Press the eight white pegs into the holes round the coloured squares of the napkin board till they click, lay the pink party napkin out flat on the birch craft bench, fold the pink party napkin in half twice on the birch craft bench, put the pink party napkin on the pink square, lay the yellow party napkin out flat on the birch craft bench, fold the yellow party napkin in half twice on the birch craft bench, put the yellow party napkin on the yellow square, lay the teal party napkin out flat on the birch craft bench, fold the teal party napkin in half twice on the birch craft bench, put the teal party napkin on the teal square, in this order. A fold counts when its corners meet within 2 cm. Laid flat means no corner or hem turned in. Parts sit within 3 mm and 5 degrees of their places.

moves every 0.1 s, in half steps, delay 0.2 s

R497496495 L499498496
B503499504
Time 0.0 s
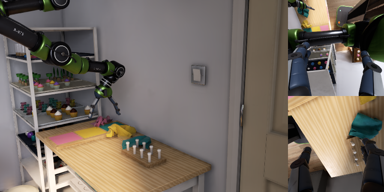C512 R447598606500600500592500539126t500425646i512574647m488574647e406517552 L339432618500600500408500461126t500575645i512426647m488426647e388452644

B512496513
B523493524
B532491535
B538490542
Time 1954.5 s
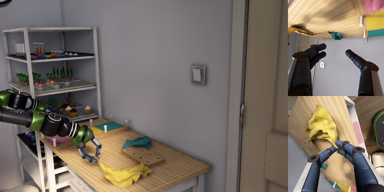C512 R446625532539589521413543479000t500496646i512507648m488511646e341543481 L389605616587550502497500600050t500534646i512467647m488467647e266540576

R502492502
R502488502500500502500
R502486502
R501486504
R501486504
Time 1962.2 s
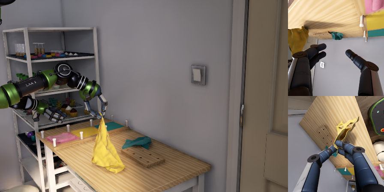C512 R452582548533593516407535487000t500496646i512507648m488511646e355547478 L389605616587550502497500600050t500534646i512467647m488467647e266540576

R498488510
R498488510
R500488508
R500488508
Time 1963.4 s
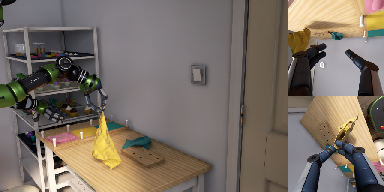C512 R451576553532593517407534489000t500496646i512507648m488511646e359549480 L389605616587550502497500600050t500534646i512467647m488467647e266540576

R498490510
R500488510
R500488510
R498488508
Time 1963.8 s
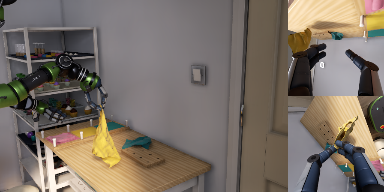C512 R451575554532593517407534488000t500496646i512507648m488511646e361549481 L389605616587550502497500600050t500534646i512467647m488467647e266540576

R498490508
R496490509500502500500
R498488510
R498488510
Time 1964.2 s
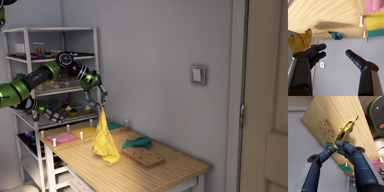C512 R451573556532593517407534489000t500496646i512507648m488511646e363550482 L389605616587550502497500600050t500534646i512467647m488467647e266540576

R498488510
R498490510500500502500
R498490510
R498488510
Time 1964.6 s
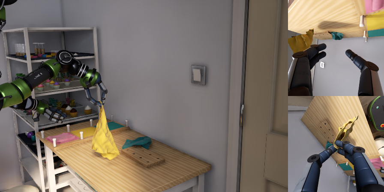C512 R451571558532593516406534489000t500496646i512507648m488511646e364550483 L389605616587550502497500600050t500534646i512467647m488467647e266540576

R498488510
R498488510
R498488508
R498488508
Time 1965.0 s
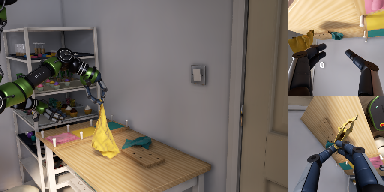C512 R450569559531594516406533489000t500496646i512507648m488511646e366551484 L389605616587550502497500600050t500534646i512467647m488467647e266540576

R498488508
R498488510
R498488510
R498488510
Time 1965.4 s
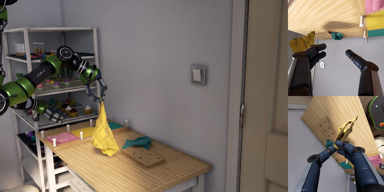C512 R450567561531594516406533489000t500496646i512507648m488511646e368551486 L389605616587550502497500600050t500534646i512467647m488467647e266540576

R498488508500502502500
R498488508
R498488510
R498488510
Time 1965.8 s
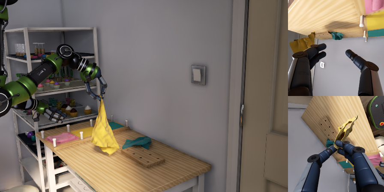C512 R450565563531594516406533489000t500496646i512507648m488511646e369552488 L389605616587550502497500600050t500534646i512467647m488467647e266540576

R498488510
R498490510
R498490510
R498490510
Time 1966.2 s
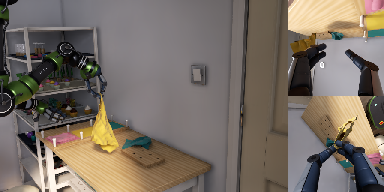C512 R450563564531594516406532490000t500496646i512507648m488511646e371552490 L389605616587550502497500600050t500534646i512467647m488467647e266540576

R498488510
R496488509
R496488509
R496490509
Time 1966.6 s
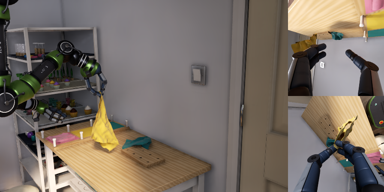C512 R449562566531594516406532490000t500496646i512507648m488511646e373553491 L389605616587550502497500600050t500534646i512467647m488467647e266540576

R496490509
R496490509
R496490509
R496490509
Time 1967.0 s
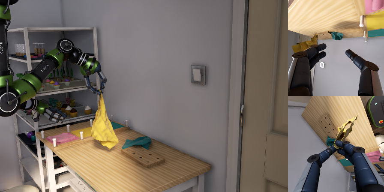C512 R449560568530594516406532490000t500496646i512507648m488511646e374553493 L389605616587550502497500600050t500534646i512467647m488467647e266540576

R496490509
R496490509500502502500
R496490509
R496490511
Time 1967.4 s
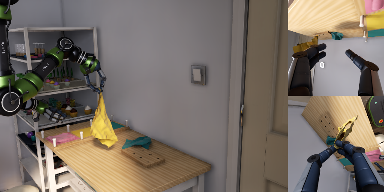C512 R448559570531594516406532490000t500496646i512507648m488511646e375553495 L389605616587550502497500600050t500534646i512467647m488467647e266540576

R496492511
R496492511
R496492509
R496490509
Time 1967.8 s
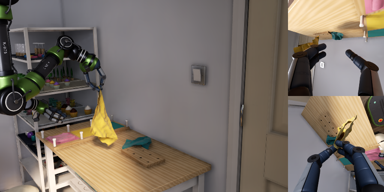C512 R448557572530594515406531491000t500496646i512507648m488511646e377553497 L389605616587550502497500600050t500534646i512467647m488467647e266540576

R496492509
R494492509
R494492509
R496490511
